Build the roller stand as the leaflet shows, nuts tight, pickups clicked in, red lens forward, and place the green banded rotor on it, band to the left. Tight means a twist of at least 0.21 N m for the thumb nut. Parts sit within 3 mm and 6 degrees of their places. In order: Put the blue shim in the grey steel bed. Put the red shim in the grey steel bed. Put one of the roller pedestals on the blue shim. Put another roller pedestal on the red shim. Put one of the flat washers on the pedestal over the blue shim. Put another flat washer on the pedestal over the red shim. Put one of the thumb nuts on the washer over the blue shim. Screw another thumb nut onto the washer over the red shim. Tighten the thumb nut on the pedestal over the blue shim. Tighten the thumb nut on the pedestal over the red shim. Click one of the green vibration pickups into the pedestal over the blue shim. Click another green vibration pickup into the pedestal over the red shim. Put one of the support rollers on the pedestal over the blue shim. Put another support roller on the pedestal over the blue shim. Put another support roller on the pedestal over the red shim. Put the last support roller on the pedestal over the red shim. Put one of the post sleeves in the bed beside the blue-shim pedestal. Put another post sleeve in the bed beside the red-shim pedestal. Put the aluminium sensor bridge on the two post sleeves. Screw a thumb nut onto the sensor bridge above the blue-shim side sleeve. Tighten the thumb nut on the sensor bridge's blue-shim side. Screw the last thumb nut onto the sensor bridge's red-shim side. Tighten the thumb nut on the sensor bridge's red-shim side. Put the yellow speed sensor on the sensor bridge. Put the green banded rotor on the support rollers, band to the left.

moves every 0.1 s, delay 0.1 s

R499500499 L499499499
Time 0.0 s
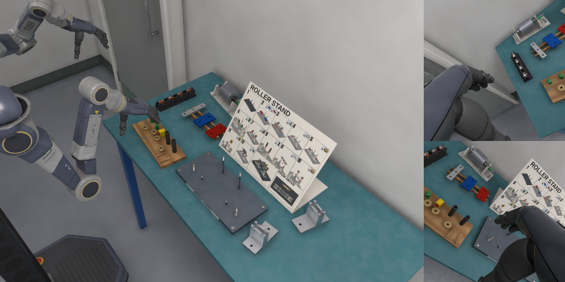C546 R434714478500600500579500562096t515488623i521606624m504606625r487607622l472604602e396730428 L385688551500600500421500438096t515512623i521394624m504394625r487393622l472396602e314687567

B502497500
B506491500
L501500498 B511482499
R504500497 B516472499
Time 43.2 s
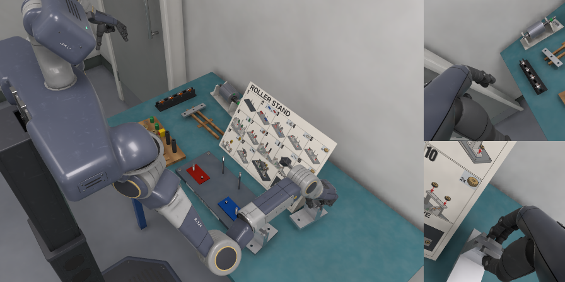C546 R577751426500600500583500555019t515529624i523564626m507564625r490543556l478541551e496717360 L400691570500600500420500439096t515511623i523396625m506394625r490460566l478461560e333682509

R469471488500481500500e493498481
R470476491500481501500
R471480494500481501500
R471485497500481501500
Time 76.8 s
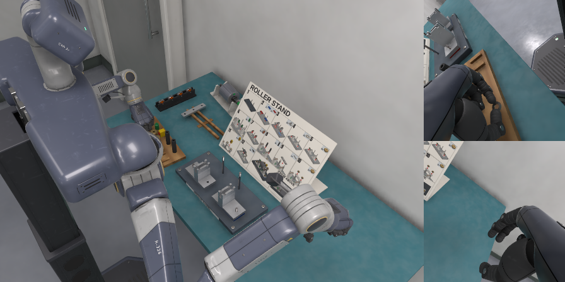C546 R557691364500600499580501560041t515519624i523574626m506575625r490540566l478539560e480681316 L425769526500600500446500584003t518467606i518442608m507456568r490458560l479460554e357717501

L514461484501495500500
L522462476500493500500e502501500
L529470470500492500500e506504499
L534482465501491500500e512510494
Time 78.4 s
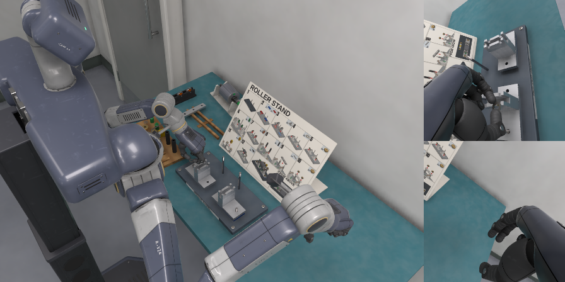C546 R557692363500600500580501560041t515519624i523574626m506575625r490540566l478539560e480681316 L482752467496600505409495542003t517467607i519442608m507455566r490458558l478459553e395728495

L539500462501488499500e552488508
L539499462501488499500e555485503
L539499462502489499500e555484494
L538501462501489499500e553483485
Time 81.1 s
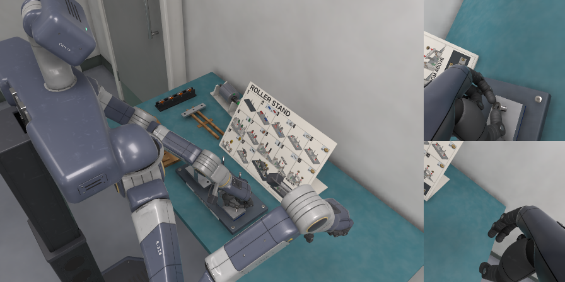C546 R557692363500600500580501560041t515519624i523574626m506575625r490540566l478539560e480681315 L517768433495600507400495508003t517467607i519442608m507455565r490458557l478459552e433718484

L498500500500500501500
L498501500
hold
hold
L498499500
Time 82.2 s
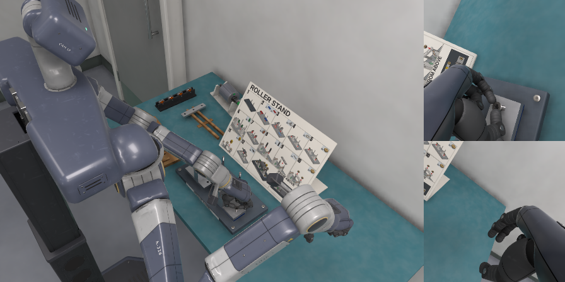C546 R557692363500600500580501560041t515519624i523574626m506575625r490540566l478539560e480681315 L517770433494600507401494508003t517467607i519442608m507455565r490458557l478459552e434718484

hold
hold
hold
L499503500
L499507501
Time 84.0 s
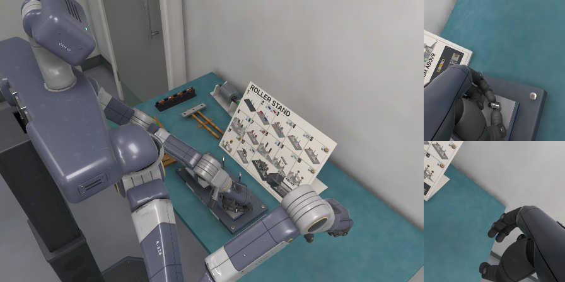C546 R557692363500600500580501560041t515519624i523574626m506575625r490540566l478539560e480681315 L517774433494600507401494508008t518470607i518439608m507455565r490458558l478459552e433719483

Lm500501507l500501503
Lm500500505r500502505
L499495500m500500503l500500502
L499489500r500502503l500500502
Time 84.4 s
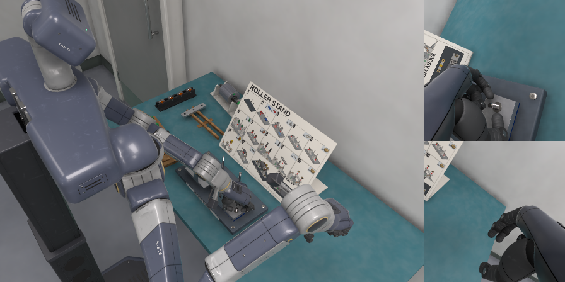C546 R557692363500600500580501560041t515519624i523574626m506575625r490540566l478539560e480681315 L517773433494600507401494508013t518473607i517433608m507456573r490459564l478460556e433719483

L499482501m500500501r500500502
L498479501l500500501
L498482501l501501502e506494504
L499487500
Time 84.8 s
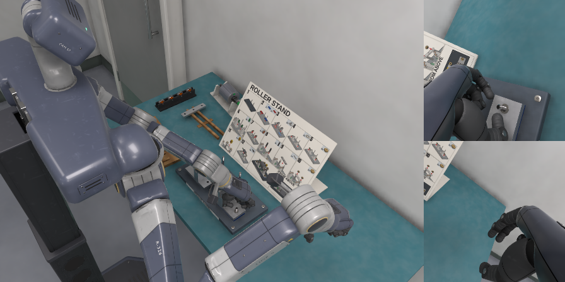C546 R557691363500600500580501560041t515519624i523574626m506575625r490540566l478539560e480681315 L517766433494600507401494508013t518473607i517433608m507456574r490459566l478460558e434717485

L499492500
hold
hold
hold
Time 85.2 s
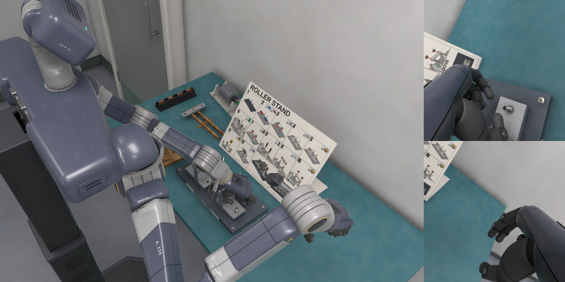C546 R557692363500600500580501560041t515519624i523574626m506575625r490540566l478539560e480681315 L517764433494600507401494508013t518473607i517433608m507456574r490459566l479461559e435717485

Le505496502
L499499499e510490508
Le513485512
Le513483512
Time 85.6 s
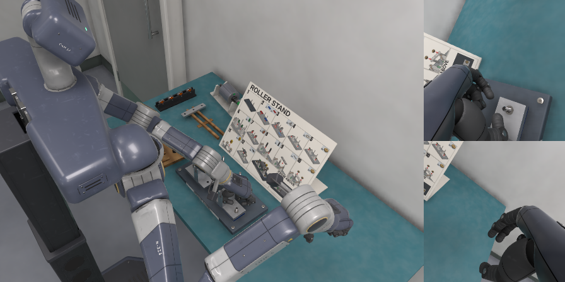C546 R557692363500600500580501560041t515519624i523574626m506575625r490540566l478539560e480681315 L517764433494600507401494508013t518473607i517433608m507456574r490459566l479461559e438713488

Le513481512
Le513482510
L498499501
hold
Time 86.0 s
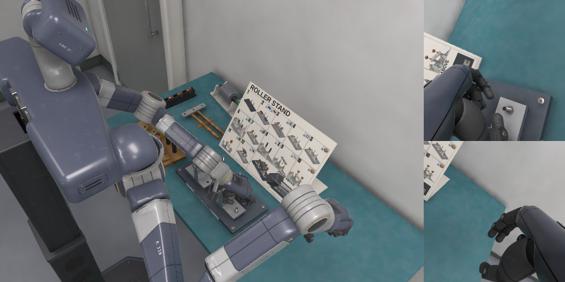C546 R557692363500600500580501560041t515519624i523574626m506575625r490540566l478539560e480681315 L517764433494600507401494508013t518473607i517433608m507456574r490459566l479461559e442707492

hold
hold
L497490502500499500500
L496479505
L494465508500498500500e503489511
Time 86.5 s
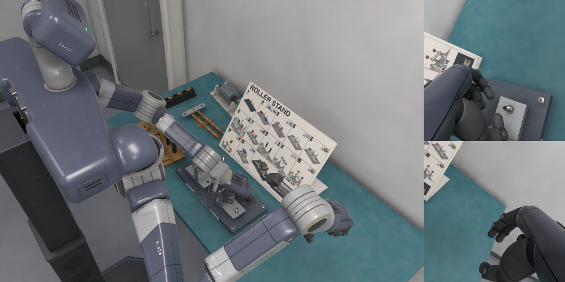C546 R557692363500600500580501560041t515519624i523574626m506575625r490540566l478539560e480681315 L516759434494600507400494507013t518473607i517433608m507456574r490459566l479461559e442706494

L491455509500498500500e505485513
L489449512500497500500e504485514
L486449515500496500500e503486514
L480456523500494500500e496490518
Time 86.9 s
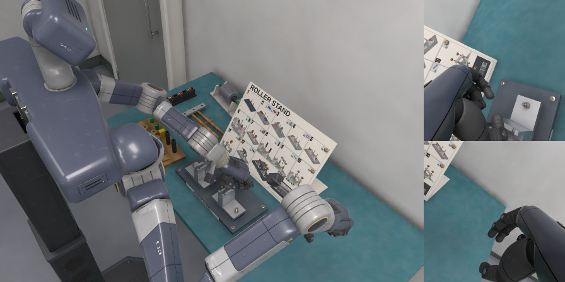C546 R557692363500600500580501560041t515519624i523574626m506575625r490540566l478539560e480681315 L512739439495600506400495502013t518473607i517433608m507456574r490459566l479461559e443700500

L474465532500492500500e487495522
L468478539500490500500e477503525
L464490543500489500500e469509525
L463498544500488500500e463512524
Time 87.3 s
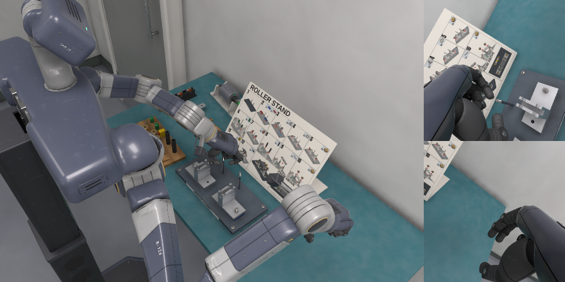C546 R557692363500600500580501560041t515519624i523574626m506575625r490540566l478539560e480681315 L502729452495600505401496491013t518473607i517433608m507456574r490459566l479461559e433701511

L463500544500488500500e459512521
L463500544500488500500e455512519
L464500544500488499500e452511516
L464500545500489499500e449509513
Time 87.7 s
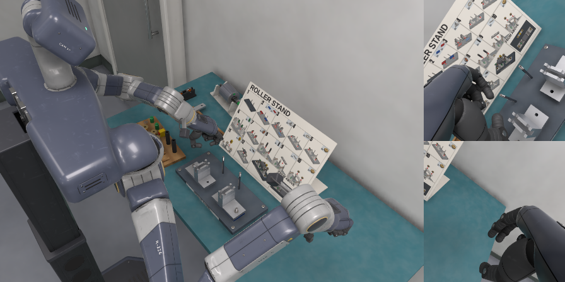C546 R557692363500600500580501560041t515519624i523574626m506575625r490540566l478539560e480681316 L485728474496600503404497471013t518473607i517433608m507456574r490459566l479461559e413707520

L463500545500489500500e447507509
L463500544500488500500e446505505
L463500544500488500500e445504501
L464500544500489500500e445502496
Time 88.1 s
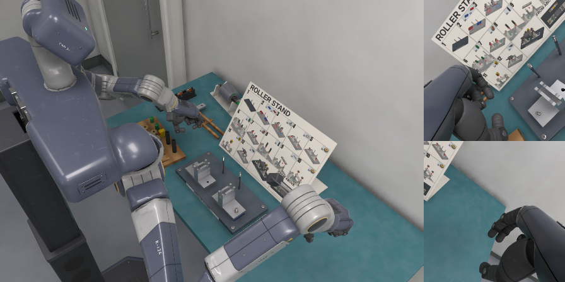C546 R557692363500600500580501560041t515519624i523574626m506575625r490540566l478539560e480681316 L470729493497600502411498455013t518473607i517433608m507456574r490459566l479461559e389709522

L464500544500489500500e445500492
L464500544500488500500e447498489
L463500544500488499500e448496484
L463500544500489499500e453495480
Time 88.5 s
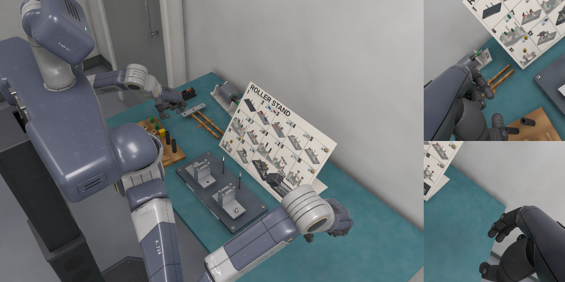C546 R557692363500600500580501560041t515519624i523574626m506575625r490540566l478539560e480681316 L456729510497600501419498442013t518473607i517433608m507456574r490459566l479461559e365709517

L464500544500489500500e459494480
L464500544500488500500e465493480
L464501544500488499500e469494479
L465506543500489499500e473497477
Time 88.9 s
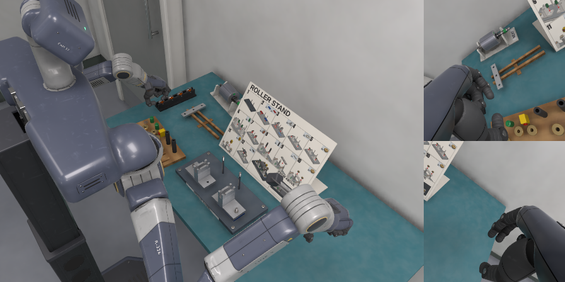C546 R557691363500600500580501560041t515519624i523574626m506575625r490540566l478539560e480681316 L441729529498600500430499429013t518473607i517433608m507456574r490459566l479461559e349706507

L466513541500489499500e479500476
L471527534500491499500e485505474
L478540526500493500500e487501479
L485548518501495500500e482482496
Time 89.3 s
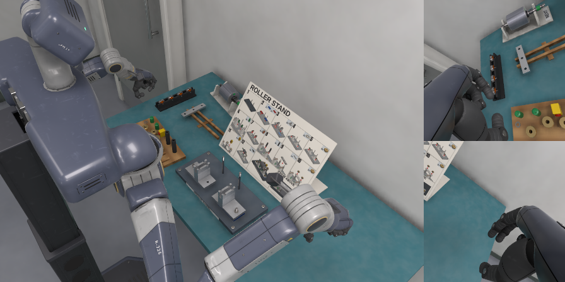C546 R557691364500600500580501560041t515519624i523574626m506575625r490540566l478539560e481681316 L427740547499600499442499419013t518473607i517433608m507456574r490459566l479461559e341707498

L489552512501496500500e483474508
L490553510500497499500e490480511
L492549508500498499500e497487511
L494538505e501491511
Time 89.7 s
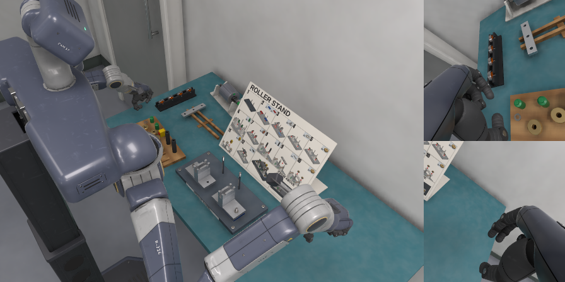C546 R557692364500600500580501560041t515519624i523574626m506575625r490540566l478539560e480681316 L424760551500600499445499416013t518473607i517433608m507456574r490459566l479461559e336698502

L497525502e503495509
L499513500e502498505
Le501500502
hold
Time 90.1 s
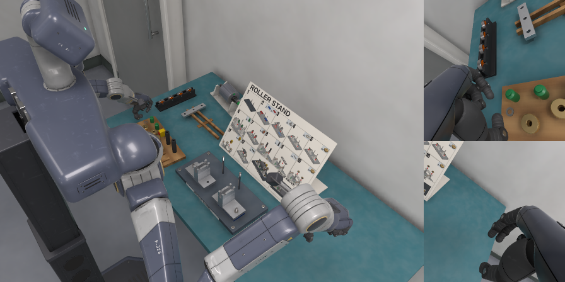C546 R557691364500600499580501560041t515519624i523574626m506575625r490540566l478539560e481681316 L423770552500600500446500416013t518473607i517433608m507456574r490459566l479461559e337696504

hold
L499505500501499500500e502498503
L499512500e503497506
L500518499e504503503
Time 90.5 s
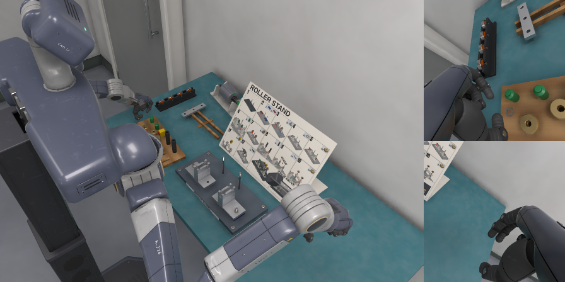C546 R557691364500600500580501560041t515519624i523574626m506575625r490540566l478539560e480681316 L423772553500600501446500416013t518473607i517433608m507456574r490459566l479461559e338696506

L500520499
L500518499
L499514499
L499508499
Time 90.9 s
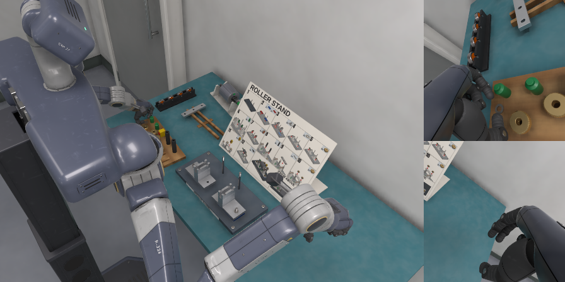C546 R557691364500600499580501560041t515519624i523574626m506575625r490540566l478539560e481681316 L423779553500600500446500416013t518473607i517433608m507456574r490459566l479461559e340700505

hold
hold
Lt500495500i500505500
hold
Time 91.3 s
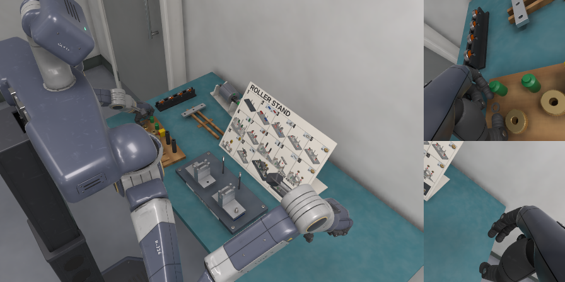C546 R557691364500600499580501560041t515519624i523574626m506575625r490540566l478539560e480681316 L423781552500600501446500416010t518471607i518435608m507456574r490459566l479461559e340700504

hold
Lt500498500i501505500
hold
Lt500498500i501505501
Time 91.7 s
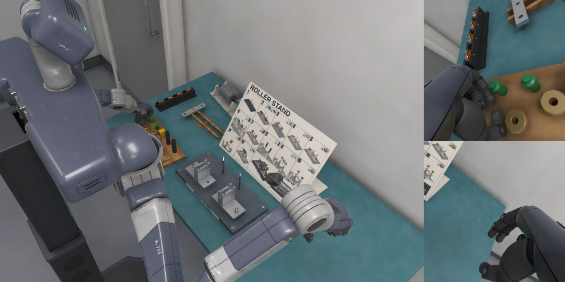C546 R557691364500600500580501560041t515519624i523574626m506575625r490540566l478539560e480681316 L423781552500600501446500416004t518468607i519441608m507456574r490459566l479461559e340700504

Lt500497500i500505501
Lt500498500i500502500
Lt500499498i500502498
Lt501497497i501503497m500500497r500500497l500500498
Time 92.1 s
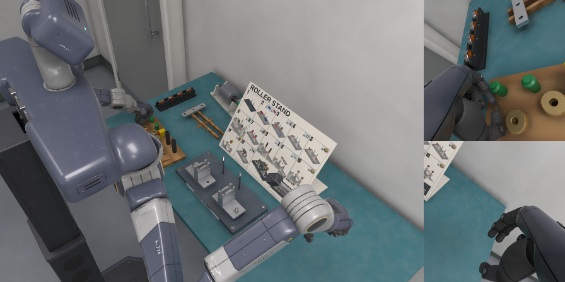C546 R557692364500600500580501560041t515519624i523574626m506575625r490540566l478539560e480681316 L423781552500600501446500416004t517468607i518442608m507456574r490459566l479461559e340700504

L498501500
Lt501496498i501505498m500500497r500500497l501500497
Lt500496498m500500497r500500497
Lm500500497l501499498
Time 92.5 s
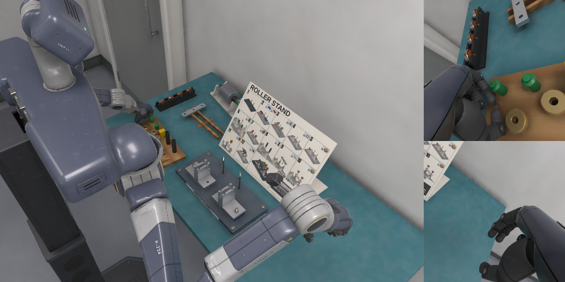C546 R557691363500600500580501560041t515519624i523574626m506575625r490540566l478539560e480681316 L423781552500600501446500416004t518467607i519441608m507456569r491460562l479461556e340700504

Lm500500497r499500497l500500498
hold
L499499500m500500497r500499498l500500498
L499495500
L499492500
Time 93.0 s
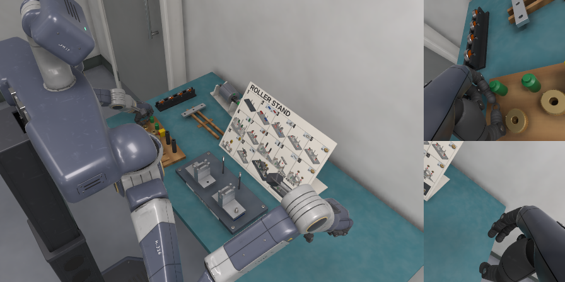C546 R557691364500600500580501560041t515519624i523574626m506575625r490540566l478539560e480681316 L423780552500600501446500416003t518467607i519441608m507456566r490459559l479460554e340700505

L499490500m500499499r499499498l500499499
L500490499t500497498i500504498
L499491499t500498499i500503499m500500501r500499500l500499500
L499491500m500501502r500500502l500500501
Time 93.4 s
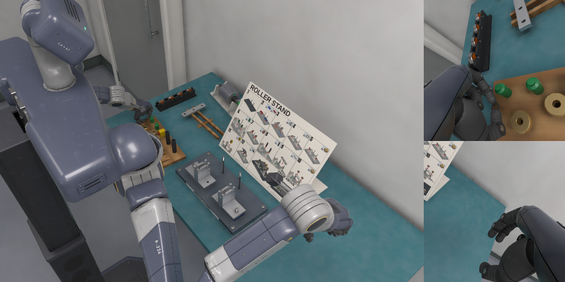C546 R557691364500600499580501560041t515519624i523574626m506575625r490540566l478539560e481681316 L423776552500600501446500416004t518467607i518441608m507455565r490458558l478459552e339698505

L499491500l500500502
L500493500m500500502r500501502
hold
hold
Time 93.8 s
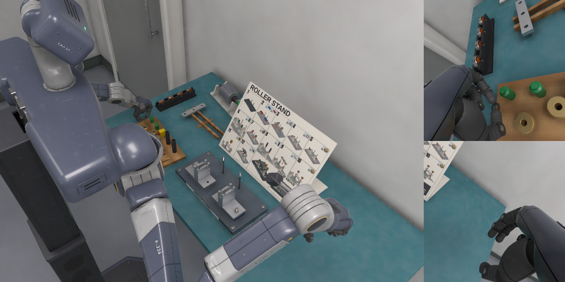C546 R557691364500600499580501560041t515519624i523574626m506575625r490540566l478539560e480681316 L423773552500600501446500416003t518467607i518441608m507456567r490459560l478459554e338696506

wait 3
L499500499
hold
L499500499
hold
hold
L503494494500501500500
L509488488500503500500
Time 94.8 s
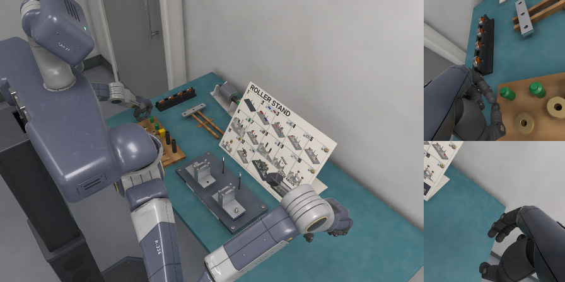C546 R557691364500600499580501560041t515519624i523574626m506575625r490540566l478539560e481681316 L424773551500600500446500416003t518467607i518441608m507456568r490459560l478459554e338696506

L515481480500505500500
L520475473500507500500e502494508
L525473467500509500500e506495511
L528476464500509500500e510500512
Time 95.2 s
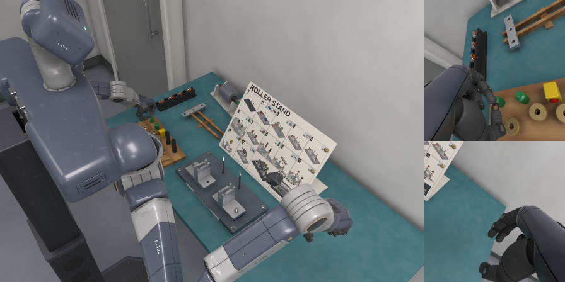C546 R557691364500600500580501560041t515519624i523574626m506575625r490540566l478539560e480681316 L433763540500600501438500422003t518467607i518441608m507456568r490459560l478459554e339695509

L530482462499510499500
L531487461499510499500
L531493460500510500500
L532497458500510500500
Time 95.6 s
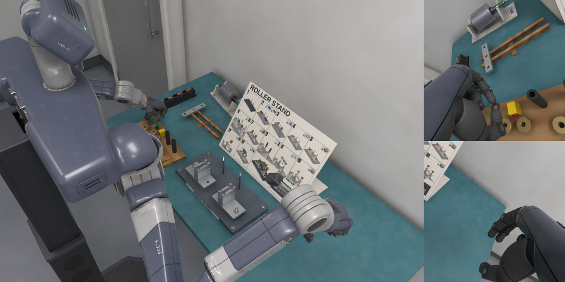C546 R557691364500600499580501560041t515519624i523574626m506575625r490540566l478539560e480681316 L446757523500600500427500432003t518467607i518441608m507456568r490459560l478459554e348700513

L532499458500511500500
L532500459500511500500e535519509
L531501459500511500500e538519506
L531502459500510500500e539520501
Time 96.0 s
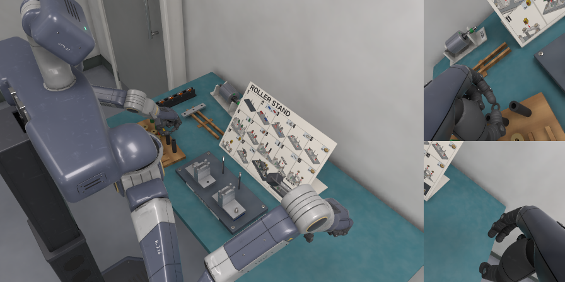C546 R557692364500600499580501560041t515519624i523574626m506575625r490540566l478539560e480681316 L461757505500600500417500445003t518467607i518441608m507456568r490459560l478459554e363708516

L532504459500510499500i501504498e540520497
L531507460500510499500
L528510463499510499500
L524513468499509499500
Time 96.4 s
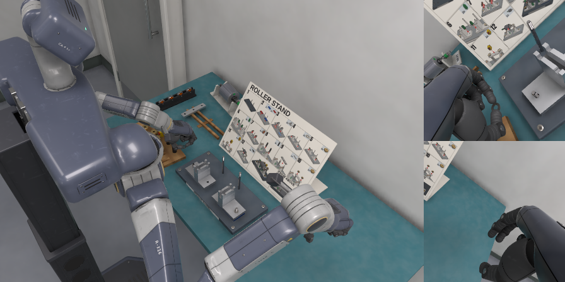C546 R557692363500600499580501560041t515519624i523574626m506575625r490540566l478539560e480681316 L473759490500600500410500456003t518467607i519442608m507456568r490459560l478459554e380717513

L514517481
L504518493l501500500
L499511499500500500500m500500499r500500499
hold
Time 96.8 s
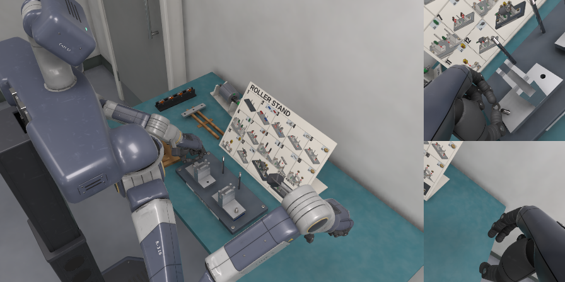C546 R557692363500600500580501560041t515519624i523574626m506575625r490540566l478539560e480681316 L478767483500600500408500462003t518467607i519442608m507456567r490459560l479459554e384720510

Lm499500500
Lm500500501r500500501
hold
hold
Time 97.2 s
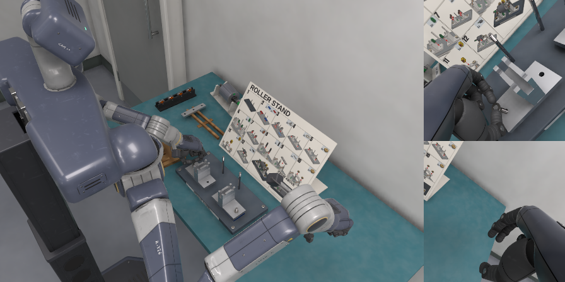C546 R557692363500600500580501560041t515519624i523574626m506575625r490540566l478539560e480681316 L478767483500600500408500462003t518467607i519442608m507456568r490459560l479459554e384720510

L499502501
L499505502
L499506502
L499505501
L499503500
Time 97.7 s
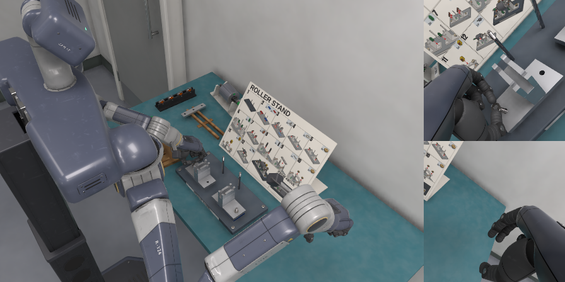C546 R557692363500600500580501560041t515519624i523574626m506575625r490540566l478539560e480681316 L478769483500600500408500462003t518467607i519442608m507456568r490459561l479459554e384720510

hold
hold
hold
L499501500
L499503500
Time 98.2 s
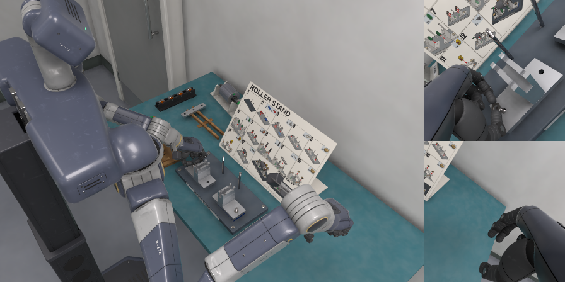C546 R557692363500600500580501560041t515519624i523574626m506575625r490540566l478539560e480681316 L479770483500600500408500462003t518467607i519442608m507456568r490459561l479459554e383720510

L499504500
L498503501
L498502500
hold
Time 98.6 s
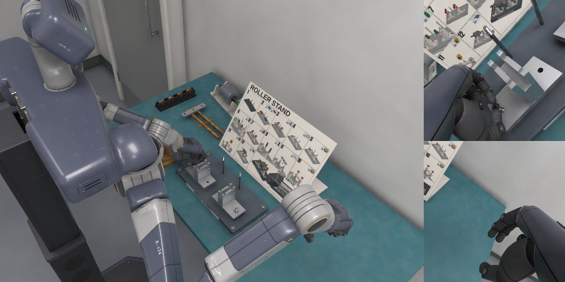C546 R557692363500600500580501560041t515519624i523574626m506575625r490540566l478539560e480681316 L478771483500600500408500462003t518467607i519443608m507456568r490459561l479459554e383720510

hold
hold
L499503500
L499506500
L499508500
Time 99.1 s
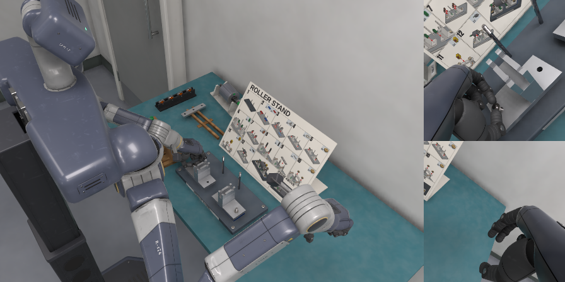C546 R557692363500600500580501560041t515519624i523574626m506575625r490540566l478539560e480681316 L479773483500600500408500462003t518467607i519443608m507456568r490459561l479459554e383720510

L499507501
L499504501
hold
Lt499498499i500503498
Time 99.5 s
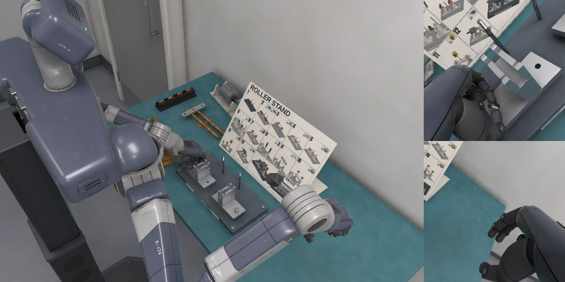C546 R557692363500600500580501560041t515519624i523574626m506575625r490540566l478539560e480681316 L479775483500600500408500462003t518467607i519443608m507456568r490459561l479459554e383720509

Lr500500499
hold
Lm500500499
Li501504499
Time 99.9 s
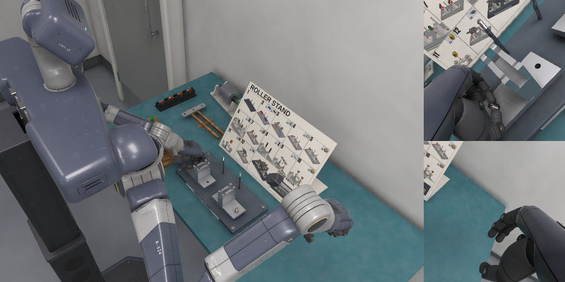C546 R557692363500600500580501560041t515519624i523574626m506575625r490540566l478539560e480681316 L479775483500600500408500462003t518467607i518443607m507456568r490459560l479459554e383720509

Lt500497498
Li501504498l500500499
Lr500499499
Lm500500499
